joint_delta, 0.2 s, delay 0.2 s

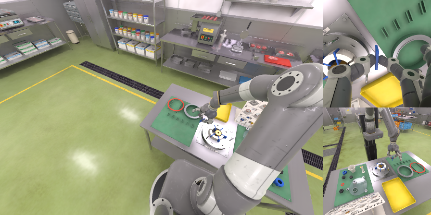R joints 12 33 22 116 -26 36 -38, 555 69 163, 6 6 -100, 66 75 8, 1, tips 0 -14 175, 30 95 176, 0 10 178, -30 95 177. Torso joints 906. Base. Camera 7 187 911, 55 25 -80, 41 -91 0

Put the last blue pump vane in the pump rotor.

R490473460515538492609499t500508497i500500500m500486493r500500500 B500500500
